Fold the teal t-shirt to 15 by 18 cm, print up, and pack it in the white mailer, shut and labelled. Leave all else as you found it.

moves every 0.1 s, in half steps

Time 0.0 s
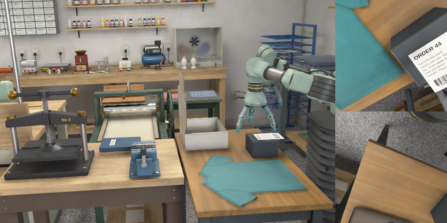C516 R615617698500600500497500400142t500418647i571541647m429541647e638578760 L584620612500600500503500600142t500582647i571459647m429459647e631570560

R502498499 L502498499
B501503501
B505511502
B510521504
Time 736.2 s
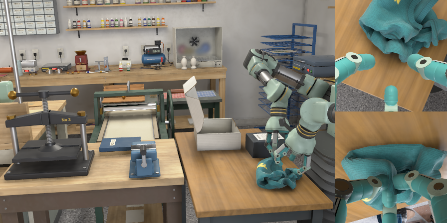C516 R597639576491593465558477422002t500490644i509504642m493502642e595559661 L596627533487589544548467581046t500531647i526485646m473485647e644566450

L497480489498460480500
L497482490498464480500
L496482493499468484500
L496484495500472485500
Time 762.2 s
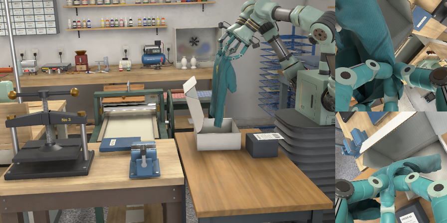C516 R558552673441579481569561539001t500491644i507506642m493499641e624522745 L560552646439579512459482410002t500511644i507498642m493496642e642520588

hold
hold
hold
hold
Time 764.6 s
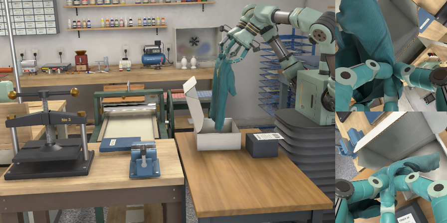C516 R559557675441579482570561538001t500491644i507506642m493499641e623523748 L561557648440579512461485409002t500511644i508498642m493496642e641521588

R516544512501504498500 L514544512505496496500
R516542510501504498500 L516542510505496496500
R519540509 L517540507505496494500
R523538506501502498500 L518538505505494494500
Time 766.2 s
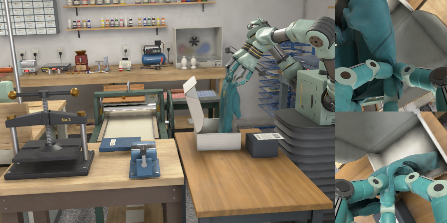C516 R567583678445582484574557537001t500491644i507506642m493499641e618529754 L567583651445582513467493406002t500511644i508498642m493496642e636525584

R465516502501500502500 L461516501501498502500e473510514
R453516504 L452516502
R447514504501500504500 L449514503501500504500
R449514503 L451512502501500504500
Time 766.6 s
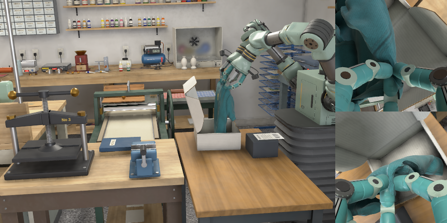C516 R559586678444582484573557537001t500491644i507506642m493499641e614532754 L559586651444582513468493406002t500511644i508498642m493496642e631527586

R459510502e483512493 L459510502
R470506503 L471506500
R484500503499500502500 L485502500
hold
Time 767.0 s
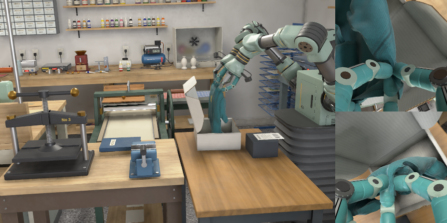C516 R553588678444581484573558537001t500490644i507506642m493499641e612533753 L553588652443581513468493406002t500511644i508498642m493496642e627529587

hold
hold
hold
hold
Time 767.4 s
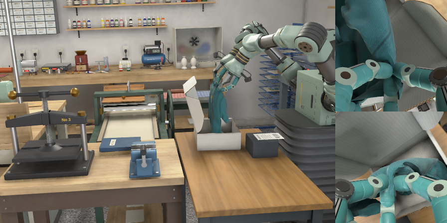C516 R553588678443581484572559537001t500490644i507506642m493499641e612533753 L553588652443581513468493406002t500511644i508498642m493496642e627530587

hold
hold
hold
hold
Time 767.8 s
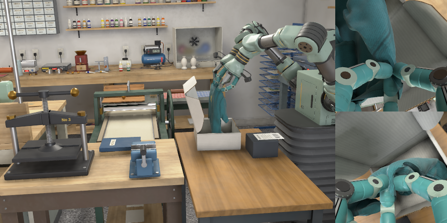C516 R553588678443581484572559537001t500490644i507506642m493499641e612533753 L553588652443581513468493406002t500511644i508498642m493496642e627530587

L502496499
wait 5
R498502501 L498502501
R494506502501500502500 L495506504501500502500
R485514505 L485514507501498504500
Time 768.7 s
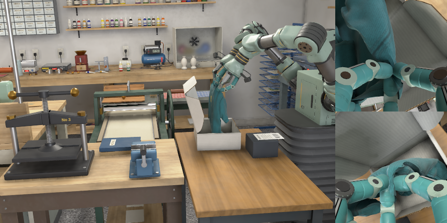C516 R552588678443580484572559537001t500490644i507506642m493499641e612534753 L552588652443581513468493406002t500511644i508498642m493496642e627530588

R480520508501500504500 L478520509
R472528511501500504500 L471524509501496504500
R470530511501500504500 L469528509503496503500
R470532511499500504500 L469530509503496503500
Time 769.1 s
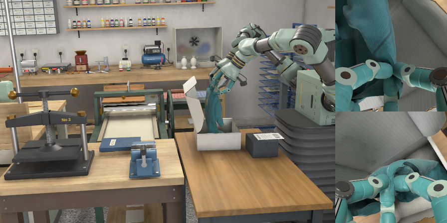C516 R547593680441580484571560537001t500490644i507506642m493499641e609536753 L547592653441580513470493405002t500511644i508498642m493496642e623532590

R472530511499500504500 L471530509503496503500
R476532509499500504500 L473530508
R478530509501500504500 L478530509503498503500
R478532509501500504500 L477532507503498503500
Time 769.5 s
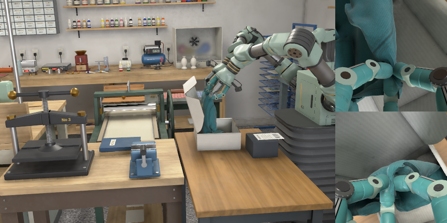C516 R542598681440578484570561537001t500490644i507506642m493499641e606540754 L542598655440579513471494404002t500511644i508498642m493496642e618535592

R477532507 L479534506503496503500
R479534506499500502500 L479532506503496503500
R481530506499500502500 L481530506e478516517
R487524506 L487522504e483512513
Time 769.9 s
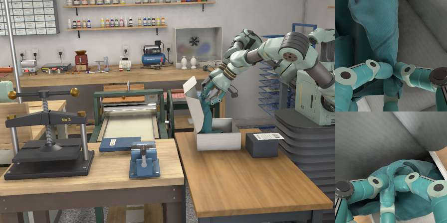C516 R538605682439577484569562537001t500490644i507506642m493499641e603544754 L538604656438578513473495404002t500511644i508498642m493496642e615538594

R491514505501500502500 L490516503501498502500e486510510
R497506503
hold
hold
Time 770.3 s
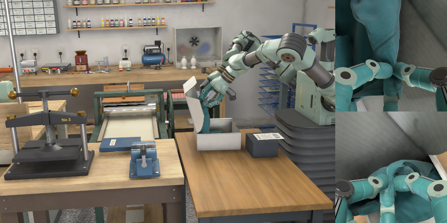C516 R536607683438577484569563537001t500490644i507506642m493498641e602545755 L536607657438577513474495404002t500511644i508498642m493496642e613539595

hold
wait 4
R508490498 L508490498
R512482498 L512482498
R520468496 L520468496499502498500
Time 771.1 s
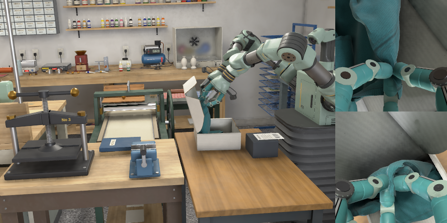C516 R537605683438577484569563537001t500490644i507506642m493498641e602544754 L537605656438577513474495404002t500511644i508498642m493496642e614538595

R526458496499500498500 L527456494
R532448495 L531448493499502496500
R534444494501500496500 L534444494499502496500
R534442494 L534444494499504496500
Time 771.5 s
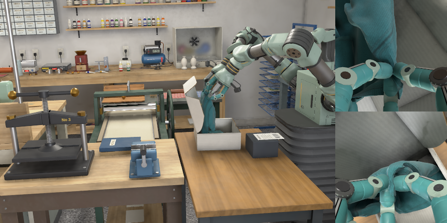C516 R542597682439578484570562537001t500490644i507506642m493498641e606540755 L542597656440579513472495404002t500511644i508498642m493496642e618535593

R534444494501500496500 L534444494499504496500
R536440493499500496500 L536442493499504496500
R538438493500500494500e529470493 L538438493496502495500
R540434494 L539434492496502495500
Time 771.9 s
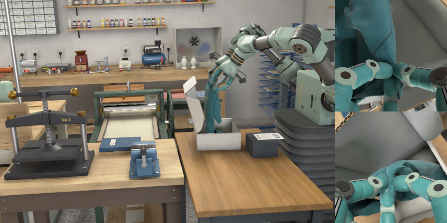C516 R548587681442580484571560537001t500490644i507506642m493498641e611536755 L548587655442580513470494405002t500511644i508498642m493496642e623531591

R542432494501500496500 L540432494496504495500
R539432492501500496500 L539432492496504495500
R537432491500498494500 L538432493496504495500
R533430490500498494500 L536428489496504495500
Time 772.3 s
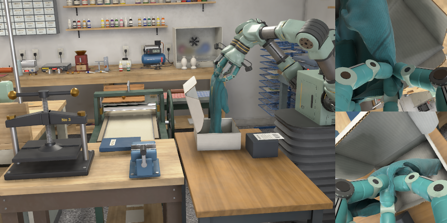C516 R554576680444581484573557537001t500490644i507506642m493498641e616530753 L554576654445582513468493406002t500511644i508498642m493496642e629527590

R533426490500500494500 L536426489496506495500
R530420489500500494500 L538418487496506495500
R531414486500500494500 L538416487496506495500
R529418485500500494500 L535418485496506495500
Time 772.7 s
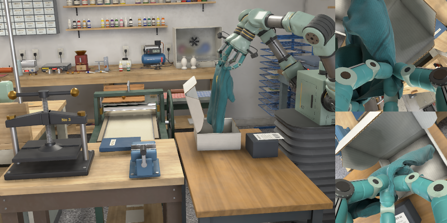C516 R559562678447583484575555537001t500491644i507506642m493499641e621525750 L561562651448584513464493407002t500511644i508498642m493496642e635523590

R525424486501500496500 L531424486497506497500
R520442490501500496500 L526440490497504497500
R515456493 L519456492
R509476495 L511476497499502498500
